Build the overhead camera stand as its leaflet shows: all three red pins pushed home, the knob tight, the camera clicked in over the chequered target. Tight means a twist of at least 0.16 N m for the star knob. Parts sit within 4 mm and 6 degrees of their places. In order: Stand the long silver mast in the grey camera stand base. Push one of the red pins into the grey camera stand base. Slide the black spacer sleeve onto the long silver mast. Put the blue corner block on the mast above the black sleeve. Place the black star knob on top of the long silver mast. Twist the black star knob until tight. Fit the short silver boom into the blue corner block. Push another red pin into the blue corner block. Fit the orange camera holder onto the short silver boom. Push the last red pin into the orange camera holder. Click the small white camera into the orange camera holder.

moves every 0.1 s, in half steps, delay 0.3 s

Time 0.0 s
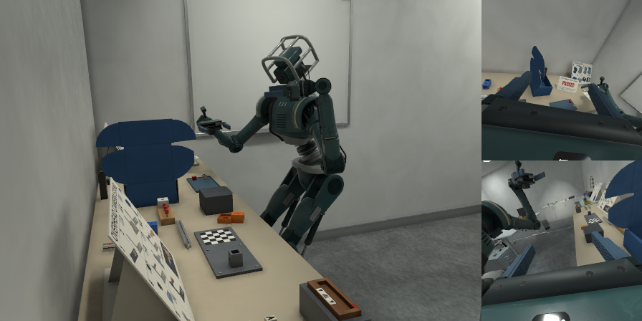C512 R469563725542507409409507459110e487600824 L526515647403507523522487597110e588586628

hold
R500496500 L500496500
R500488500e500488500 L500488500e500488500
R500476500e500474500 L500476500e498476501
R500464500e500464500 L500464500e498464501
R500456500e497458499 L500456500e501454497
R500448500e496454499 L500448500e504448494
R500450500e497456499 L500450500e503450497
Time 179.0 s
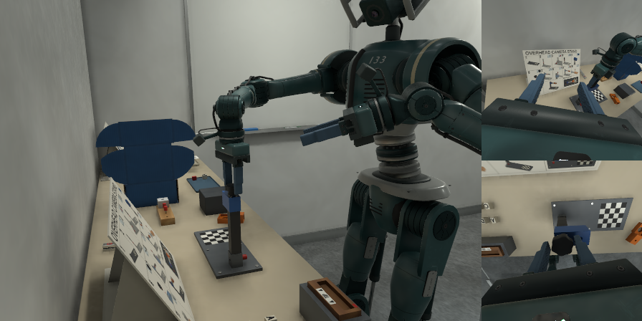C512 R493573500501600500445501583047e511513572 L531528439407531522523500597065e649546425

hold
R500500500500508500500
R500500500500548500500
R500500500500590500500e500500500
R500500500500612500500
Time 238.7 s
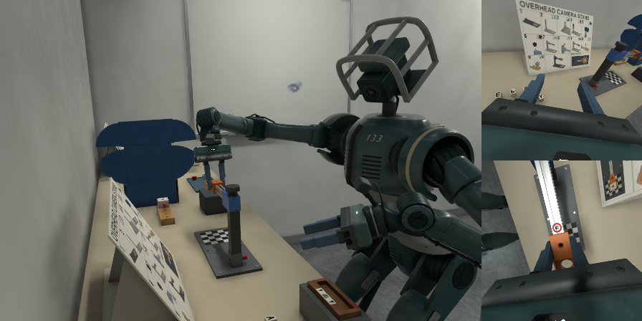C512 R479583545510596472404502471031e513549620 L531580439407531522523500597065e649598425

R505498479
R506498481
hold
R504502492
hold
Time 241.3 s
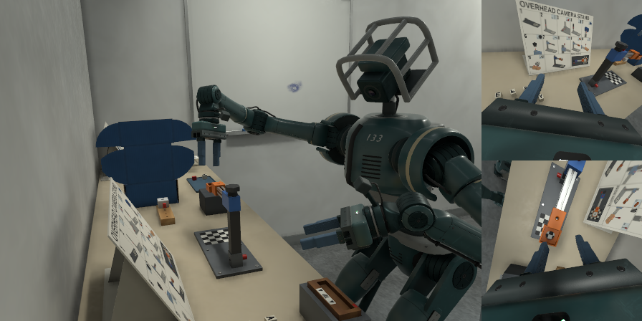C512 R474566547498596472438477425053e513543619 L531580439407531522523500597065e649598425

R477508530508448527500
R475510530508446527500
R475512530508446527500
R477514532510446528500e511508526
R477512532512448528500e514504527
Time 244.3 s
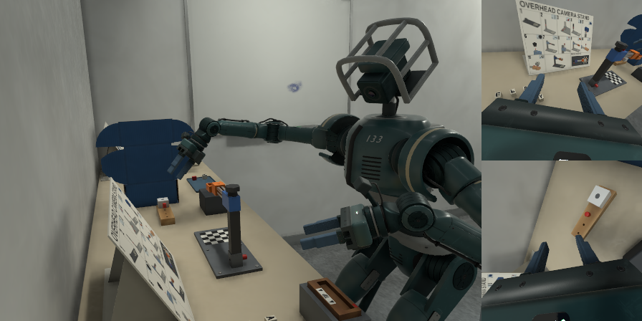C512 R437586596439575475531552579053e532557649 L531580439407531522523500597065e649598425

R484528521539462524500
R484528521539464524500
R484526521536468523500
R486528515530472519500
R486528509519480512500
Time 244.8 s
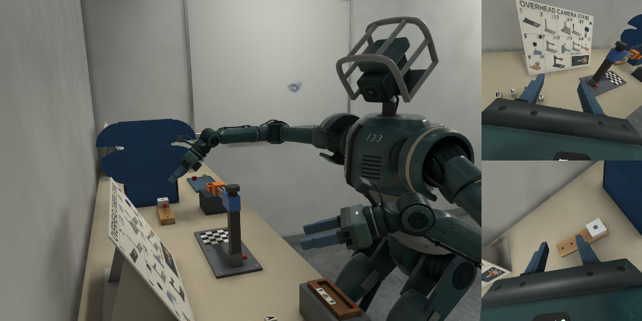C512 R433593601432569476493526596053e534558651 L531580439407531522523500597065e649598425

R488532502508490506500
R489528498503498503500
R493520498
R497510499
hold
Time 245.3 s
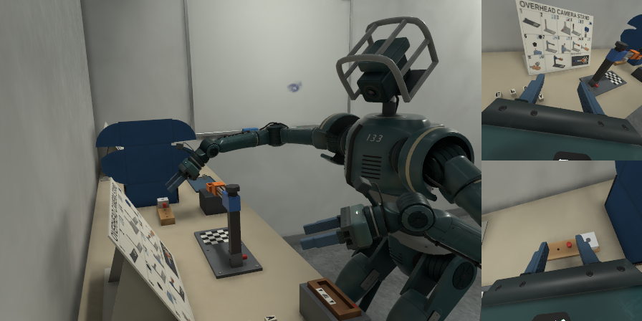C512 R429601604427564476470501595053e535560652 L531580439407531522523500597065e649598425

hold
hold
R494516506499500498480
R486532514
R484544510
R484544502
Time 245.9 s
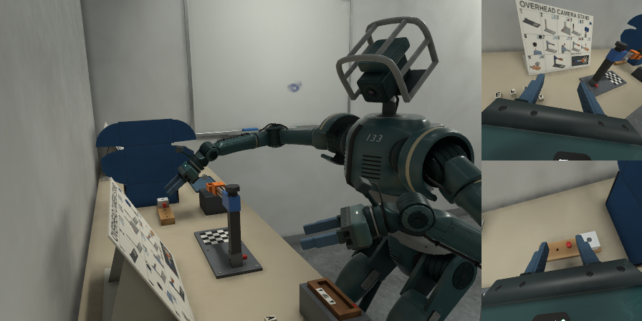C512 R428603604427564477470500595053e534561651 L531580439407531522523500597065e649598425

R485540499
R488534496
R493520498500502500500
hold
R501500502
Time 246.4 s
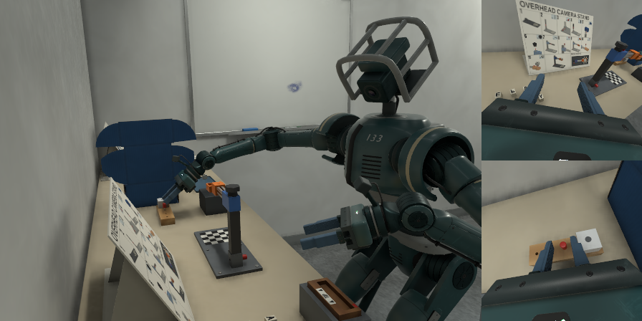C512 R424614606427565477470501595033e531565648 L531580439407531522523500597065e649598425

R501500502500500500467
hold
R500500500
hold
hold
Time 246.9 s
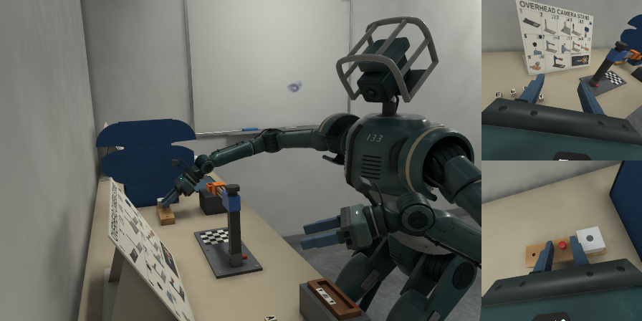C512 R423616605427565477471501596028e530566647 L531580439407531522523500597065e649598425

hold
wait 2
R500496500
R500480500
R500462500
R500458500
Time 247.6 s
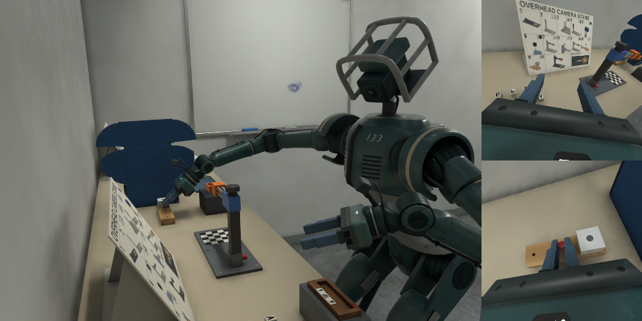C512 R423616605427565477471501596012e530566647 L531580439407531522523500597065e649598425

R500464500
R500478500
hold
hold
hold
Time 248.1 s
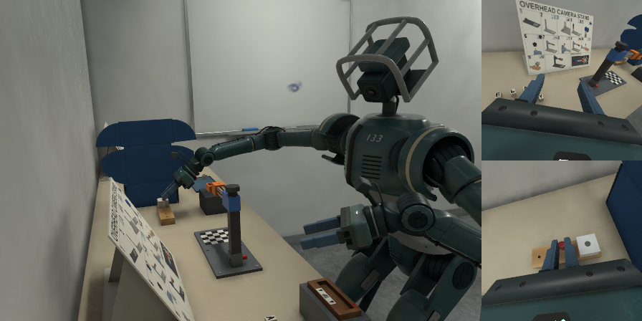C512 R423608605427565477471501596012e531563648 L531580439407531522523500597065e649598425

R510478486500496500500
R523452470500494500500
R536428457500492500500
R545418448499488498500e511472513
R552414439499486498500e508468510
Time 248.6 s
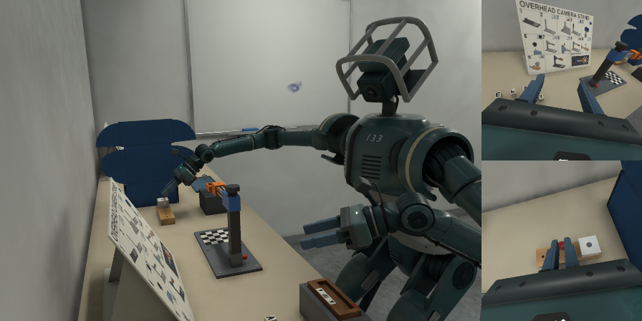C512 R425604603428565476469501595012e531563648 L531580439407531522523500597065e649598425

R558416430497486499500e506476506
R562424425497486499500
R564430424497486499500
R567432421497486499500
R568434418497486499500
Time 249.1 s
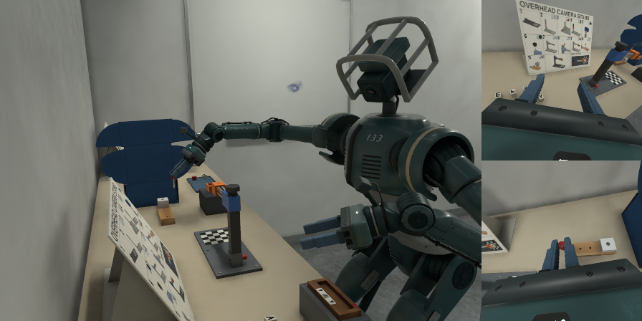C512 R438582587431565467459502591012e534556651 L531580439407531522523500597065e649598425

R570438417499488498500
R570440417500488500500
R570440416498486501500
R571446415496486499500e473474467
R573464414497486499500e476470468
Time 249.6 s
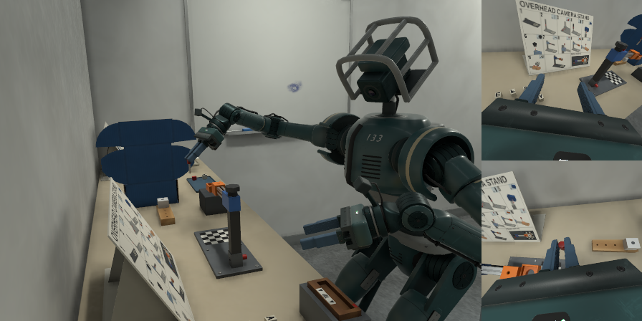C512 R454566568436565459449504586012e531552649 L531580439407531522523500597065e649598425

R573488414498486501500e475478465
R562510429498490501500e477496470
R543524448498492501500e484502478
R522532473e493510492
R509532490
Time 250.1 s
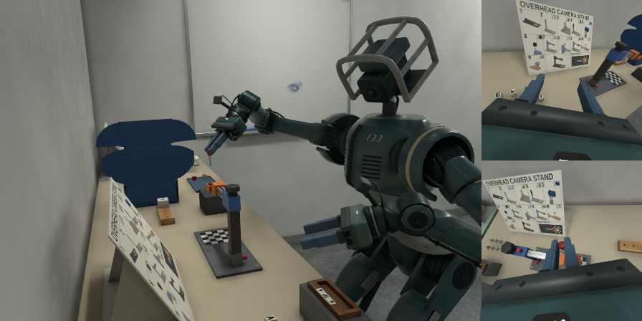C512 R476555543441563450438505578012e525546640 L531580439407531522523500597065e649598425

R502524499
R500514500
R500506500
hold
R498502501
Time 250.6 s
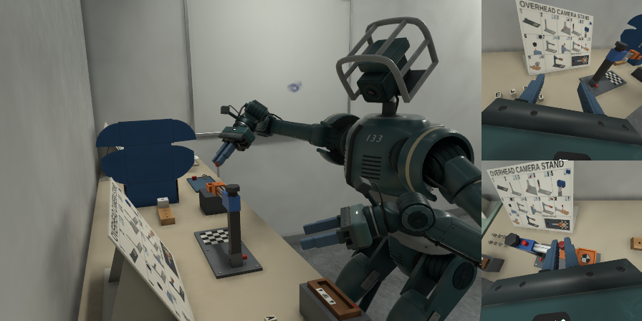C512 R480562538442563448436505577012e522548637 L531580439407531522523500597065e649598425

hold
R500500500
hold
R500500500
R498508501499500498500
R497514503
R497516503
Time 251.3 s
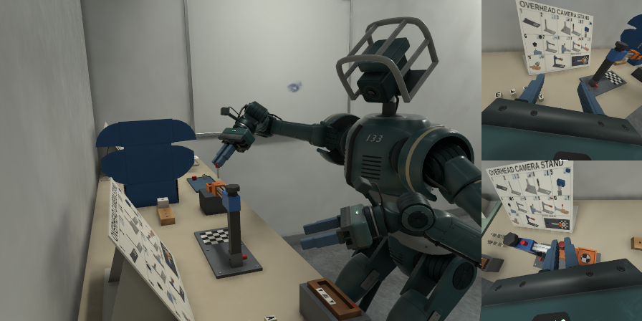C512 R480563538442563448436505577012e522548638 L531580439407531522523500597065e649598425

R500514500
R501514497
R499514498
R500514500
R502512499
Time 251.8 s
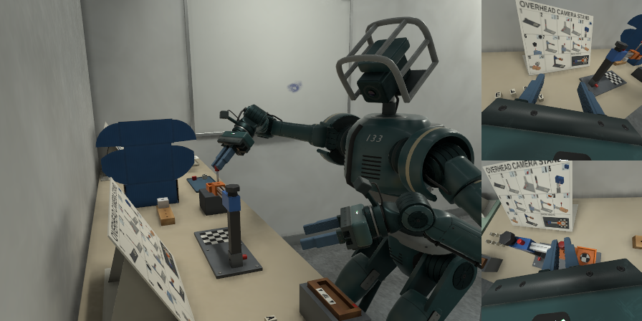C512 R479566538443563448436506577012e523550638 L531580439407531522523500597065e649598425

hold
R500504500
hold
hold
hold
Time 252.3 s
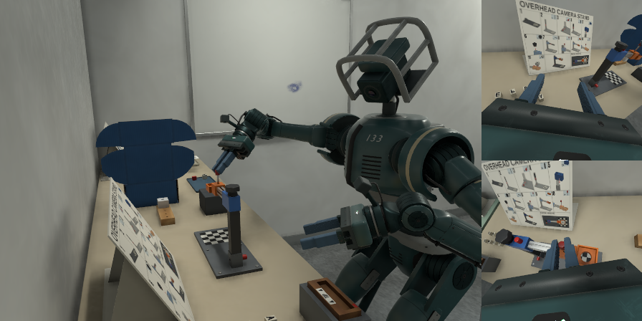C512 R480569538443563448436506577012e523551638 L531580439407531522523500597065e649598425

hold
hold
R499500503
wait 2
R498514501
R500528500
R500532500
R500522500
R500520500
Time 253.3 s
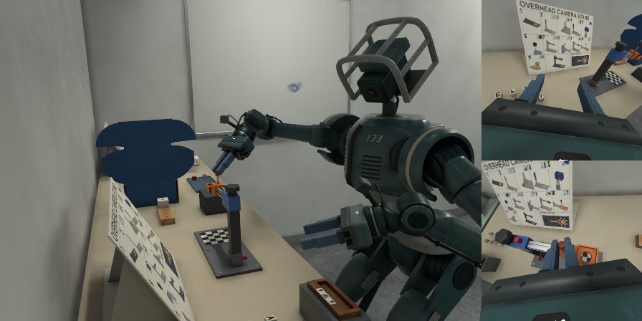C512 R479570538443563447436506577012e523551639 L531580439407531522523500597065e649598425

R500518500
R500514500
hold
hold
R500504500
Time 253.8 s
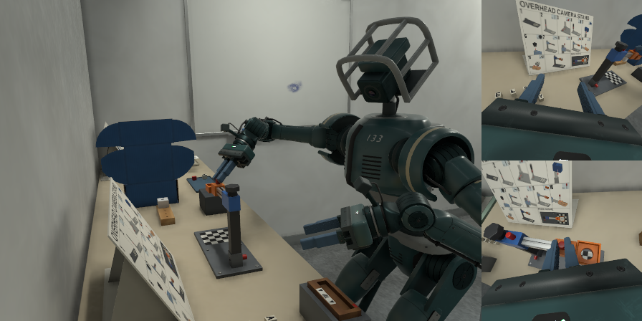C512 R479576538443563448436506577012e523554639 L531580439407531522523500597065e649598425

R500502500499500498515
hold
R500502500
hold
hold
hold
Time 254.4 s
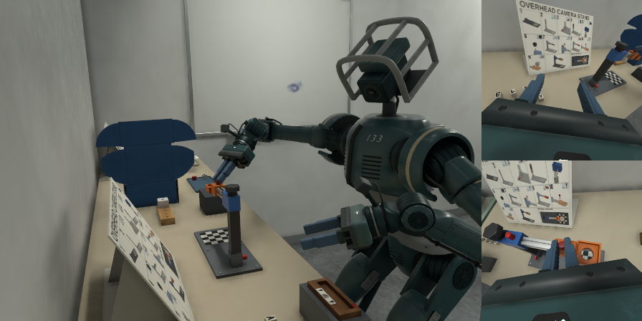C512 R479576538443563447436506577012e523554639 L531580439407531522523500597065e649598425

R503496501
R506480506
R513458512500498500538
R517444524499498503500
R515438537496496506500
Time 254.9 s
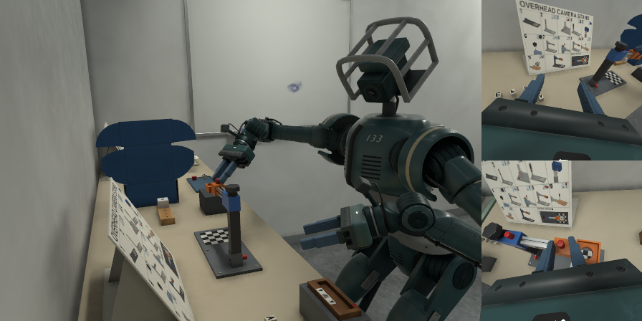C512 R480576538443563448437507577027e523554639 L531580439407531522523500597065e649598425

R510444562490492514500
R506454583486488520500
R506482593483484523500
R507510591481484524500
R506534581482488521500
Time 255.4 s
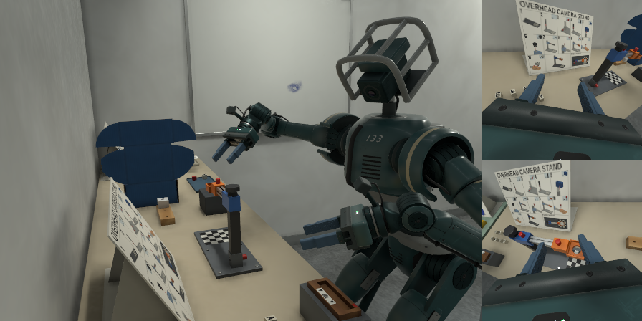C512 R483561549441556442433505574065e531551648 L531580439407531522523500597065e649598425

R504546564485490518500
R502538542490494512500
R501518521496498506500
R499506504
hold
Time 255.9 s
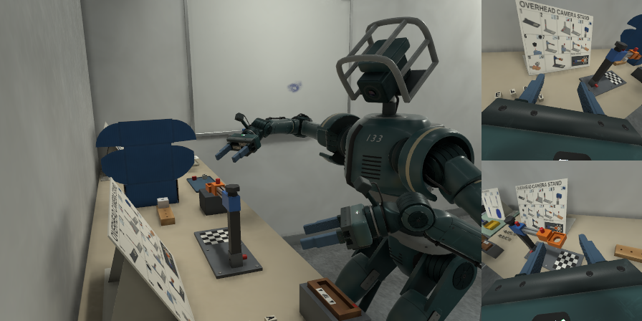C512 R485567570440535428424502565065e563554667 L531580439407531522523500597065e649598425

hold
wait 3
R502500499
hold
hold
hold
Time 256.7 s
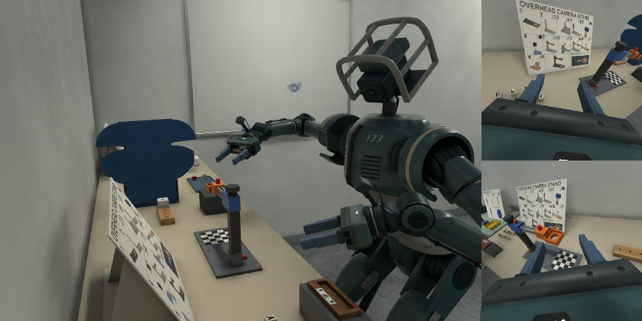C512 R485568572439533428424501564065e566554668 L531580439407531522523500597065e649598425

hold
R496498501499500503500
R491496503499502503500
R485492505497504503500
R481488507495506504500
R476486509495508504500
R470484511494510506500
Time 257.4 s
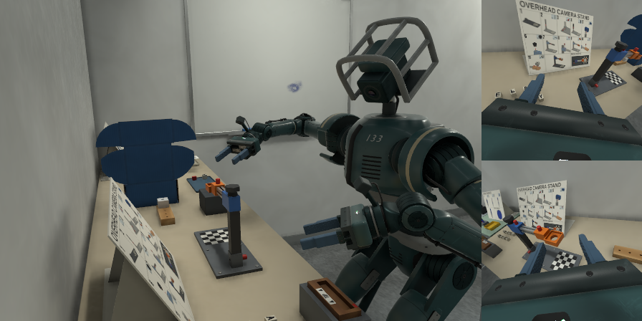C512 R484568572439532428424501565065e566554668 L531580439407531522523500597065e649598425

R468480511493510509500
R466476512491508510500
R462472513489508510500
R462472513489508510500
R464470511488508513500
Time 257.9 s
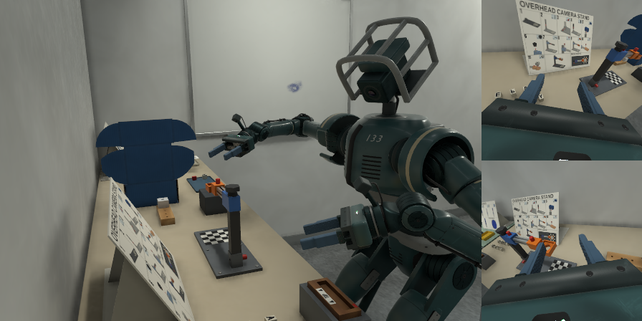C512 R477564574432525431429500570065e565554668 L531580439407531522523500597065e649598425

R464466511486506514500
R467466510488502513500
R470470506490500512500
R472472504489498510500
R475476502489496510500
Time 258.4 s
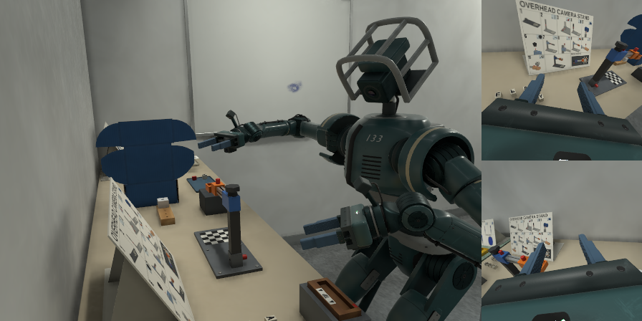C512 R468557577426511434434501575065e561555667 L531580439407531522523500597065e649598425

R478484499493492509500
R482490496494490506500
R483498495499488503500
R483508493502488499500e482504492 Le501500502
R483516495505488496500e482514492
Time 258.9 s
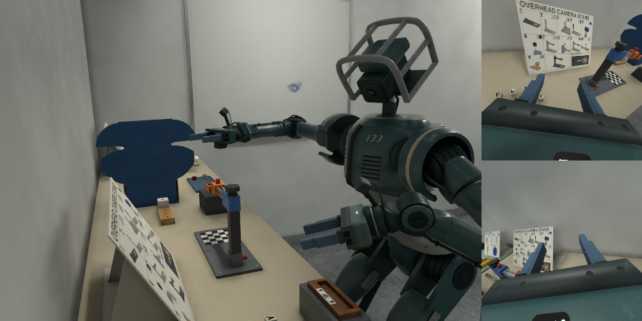C512 R460549578427496431431501573065e556555665 L531580439407531522523500597065e649598425

R481534494509488490500e480518490
R478534499512490487500e481504490
R478548504514494485500e483506489
R476556509515498482500e484508491
R473560514518500479500e483508489
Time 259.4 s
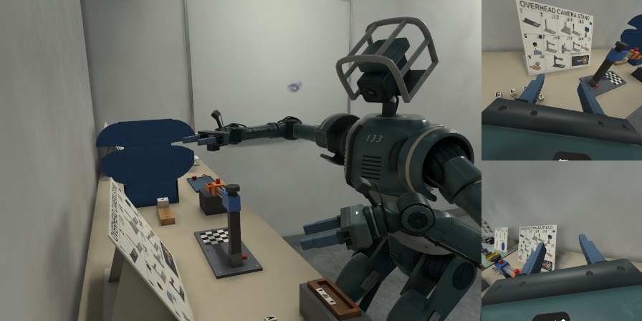C512 R455552577435498424424500565065e551556663 L531580439407531522523500597065e649598425

R471562521520504478500e484508491 Le501500502
R470566528520510478500e486508490
R468568535519514476500e486508490
R466564542520518478500e486508490
R466562546520520478500e486510490
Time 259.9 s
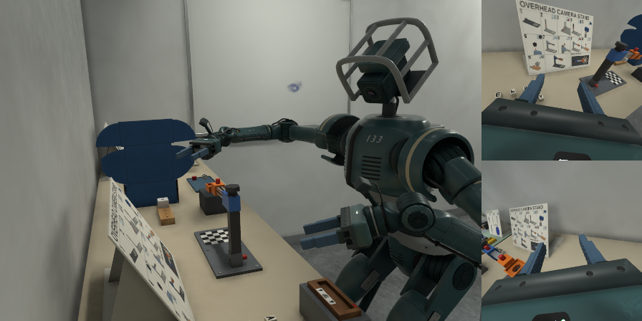C512 R450565579439518423422504563065e546558660 L531580439407531522523500597065e649599425

R467556550519522481500
R468552552517524481500
R471546555515526484500
R473542554514526486500e491508493
R476534551511526490500e494514494
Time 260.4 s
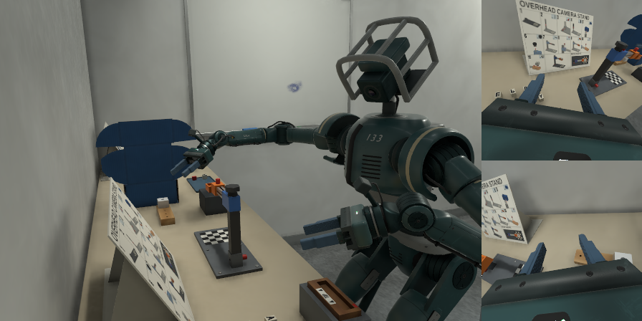C512 R441582589435543438434507574065e543561658 L531580439407531522523500597065e649598425

R479530548510524492500e494506496
R482524545511522494500e494502496
R484518540509520495500e494502496
R486516533507516495500e496508495
R490512527505512496500e494504496
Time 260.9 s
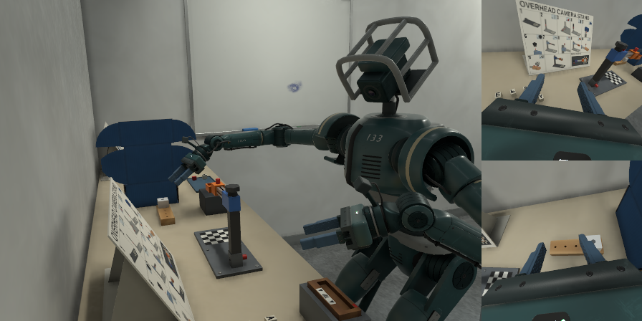C512 R433594605429559462455504589065e540562656 L531580439407531522523500597065e649598425

R494510519504510499500
R495504515502508499500
hold
hold
hold
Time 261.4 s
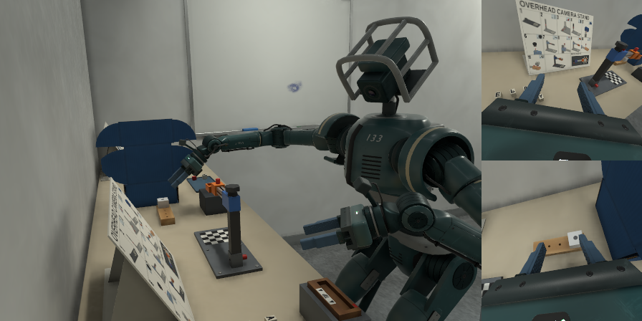C512 R430598613427564475468500595065e539563655 L531580439407531522523500597065e649599425

R485514512500500500504
R468530524500502500500
R464540524
R469542515501502502497
R477546506
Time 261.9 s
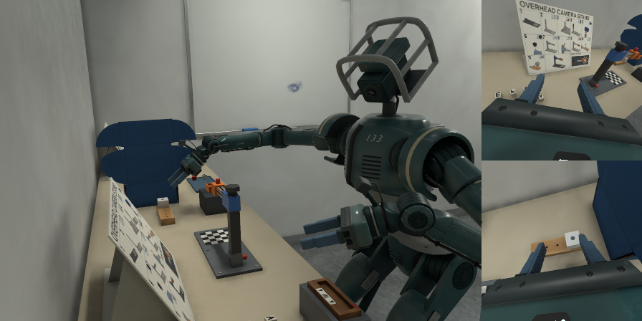C512 R429599615427564477470500595068e538564654 L531580439407531522523500597065e649598425

R480550499
R482546496
R485540495
R493522498
R498508501
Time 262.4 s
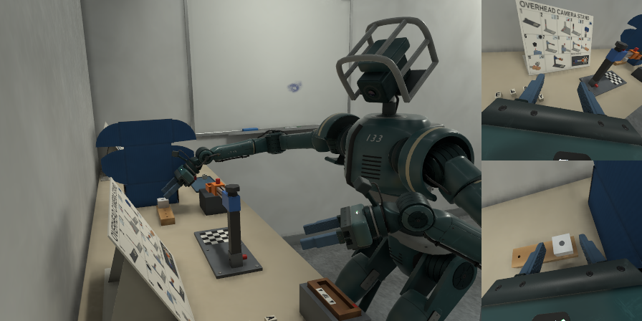C512 R421611618426564478471500596066e533569649 L531580439407531522523500597065e649598425

hold
R500500500500500500462
hold
hold
hold
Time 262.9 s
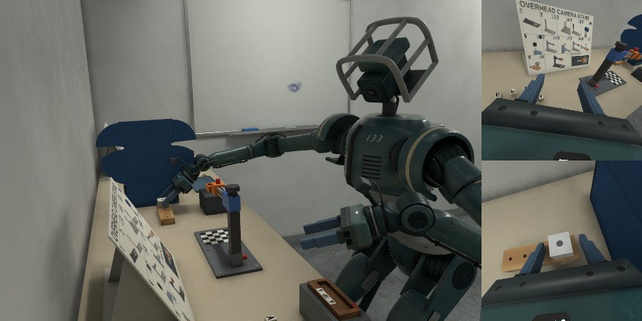C512 R419617618426564478471500596066e531571647 L531580439407531522523500597065e649598425

hold
hold
hold
hold
R500498500
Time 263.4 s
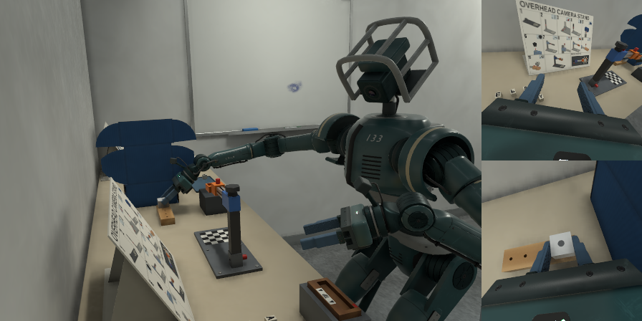C512 R419617618426564478471500596039e531571647 L531580439407531522523500597065e649598425

R500482500
R500466500
R501458496
R504460488
R507474478
R508490474
R504498482
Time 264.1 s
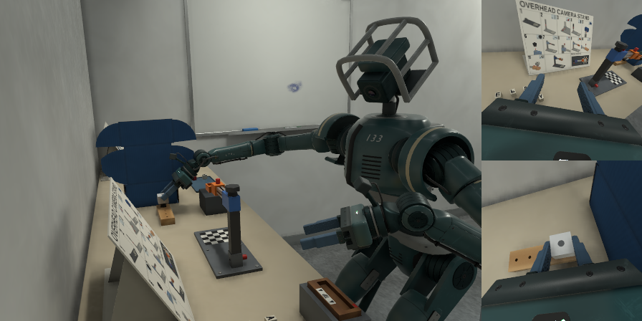C512 R419611617426564478471500596039e532569647 L531580439407531522523500597065e649598425

R502500493
hold
hold
R512490485501492497500
R523480470502480495500
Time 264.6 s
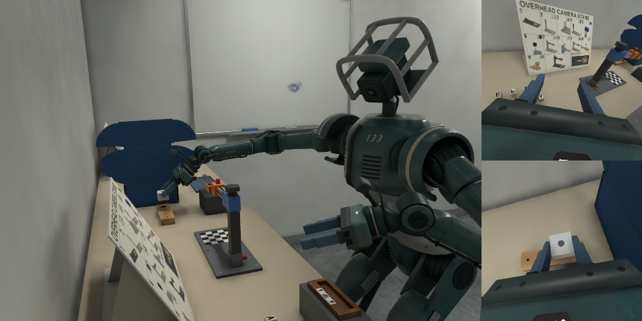C512 R420608613426564478471500596039e532568648 L531580439407531522523500597065e649598425

R537468455504470494500
R548464445506462492500
R560454432507452489500
R568448423507446489500
R571444419505442490500
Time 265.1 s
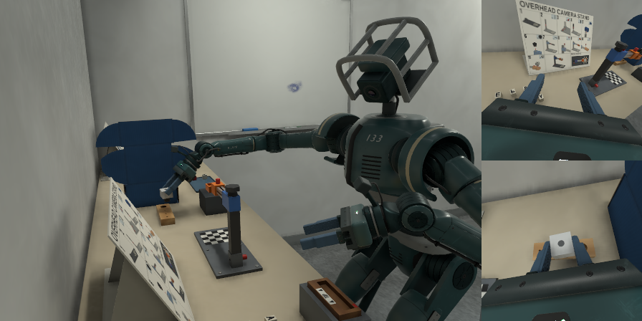C512 R426603606433567468456499590039e533567649 L531580439407531522523500597065e649598425

R572442417503440490500
R572442417500440494500
R573442419496440495500
R573440419494440496500
R573440419493442498500
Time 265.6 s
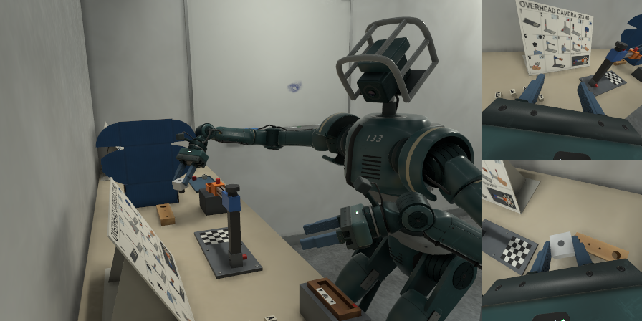C512 R444589585462574444418501557039e532564648 L531580439407531522523500597065e649598425

R573440419487442500500e471488468
R574438421483442500500e473492465
R568442429483448500500
R562452435485454501500
R550470450487462500500
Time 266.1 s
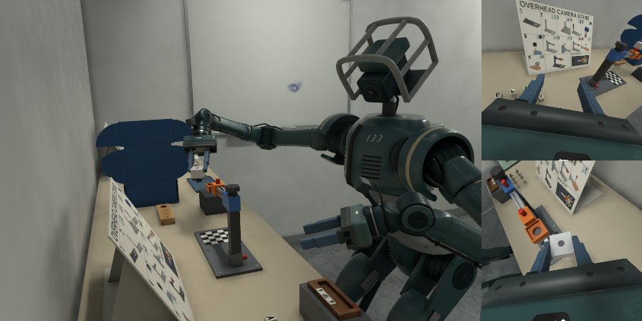C512 R464573563498569427400504506039e525561641 L531580439407531522523500597065e649598425

R536490464490472501500
R519512481494486500500
R506524494
R500524500
R500514500500500500500
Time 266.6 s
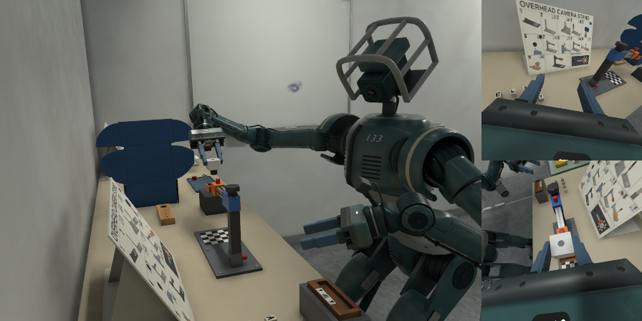C512 R477565549524560424404501471039e519562632 L531580439407531522523500597065e649598425

R500506500
hold
hold
R496510499498500501500
R493518498
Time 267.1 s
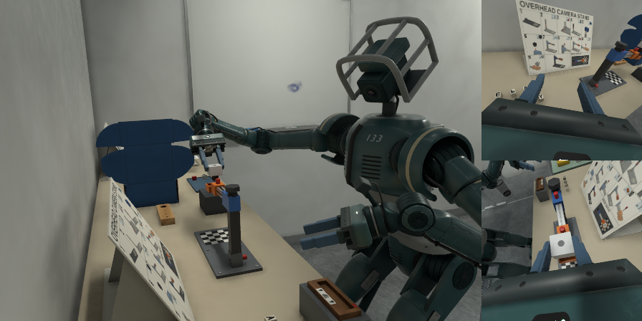C512 R478569549524560424405501470039e519564633 L531580439407531522523500597065e649598425

R495522498498500501500
R499520498
R502522499
R500520500
R500520500
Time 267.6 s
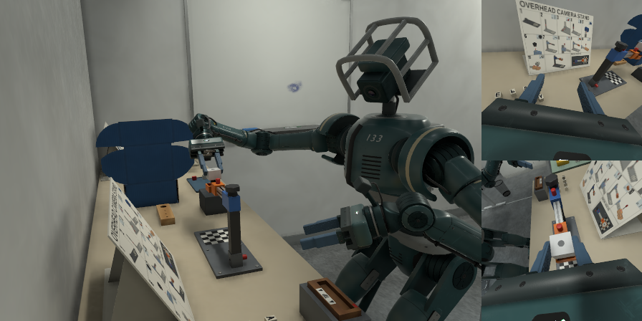C512 R477573548524559423405500470039e519565633 L531580439407531522523500597065e649598425

R502518499
R502512499
hold
hold
hold
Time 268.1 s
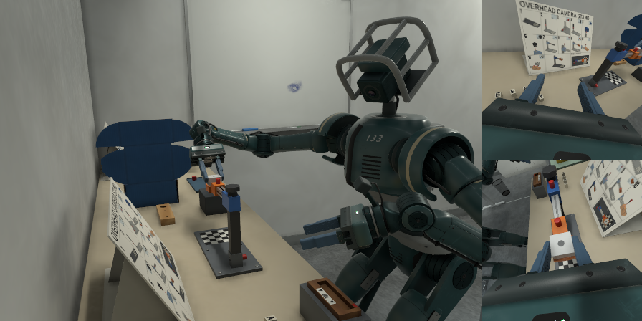C512 R477578548524559423405500470039e520568633 L531580439407531522523500597065e649598425

R500506500
R499512498
R499516498
R499516498
hold
R501512497
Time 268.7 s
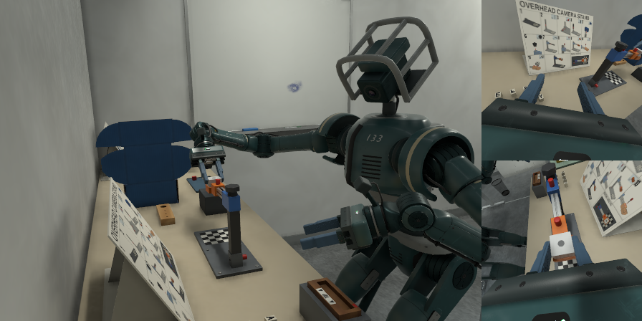C512 R477579548524559423404500470039e521568634 L531580439407531522523500597065e649598425

hold
hold
R501502497
R501494497
R500490500
R500488500
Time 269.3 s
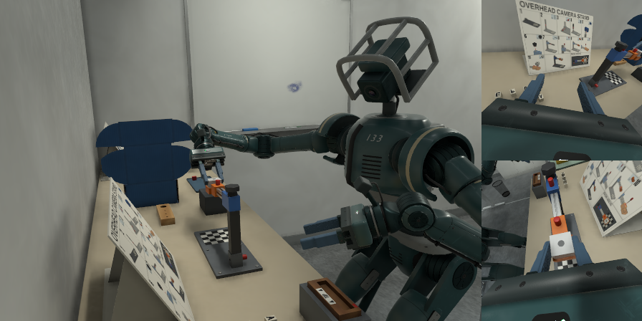C512 R477580548524558422404500470039e521569634 L531580439407531522523500597065e649598425

R500490500
R500492500
R500494500
hold
hold
